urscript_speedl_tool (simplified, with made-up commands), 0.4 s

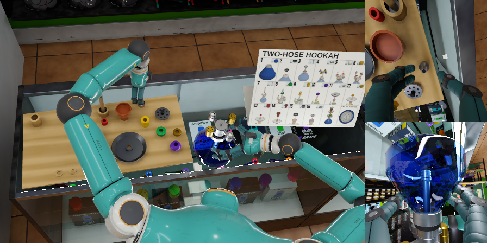R 210 1103 634, -86 42 28, -31 2 -95, 90, tips 0 -52 146, 12 62 148, -12 49 147. L -77 1119 825, 0 100 0, 14 0 99, 44, tips 0 31 145, 12 -30 147, -12 -30 147. Base. Camera 1190, 6 84 54, 100 -7 0

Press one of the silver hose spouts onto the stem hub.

right: speedl(in_tool([0.000, 0.000, 0.000, 0.00, 0.00, 0.00]), a=5)
right: rq_move(102)
right: set_thumb([0.000, 0.000, 0.000])
right: set_index([0.000, 0.000, 0.000])
right: set_middle([0.000, 0.000, 0.000])
left: speedl(in_tool([-0.006, -0.004, 0.049, 0.00, 0.00, 0.00]), a=5)
left: rq_move(167)
left: set_thumb([0.000, 0.000, 0.000])
left: set_index([0.000, 0.000, 0.000])
left: set_middle([0.000, 0.000, 0.000])
set_base([0.000, 0.000, 0.000])
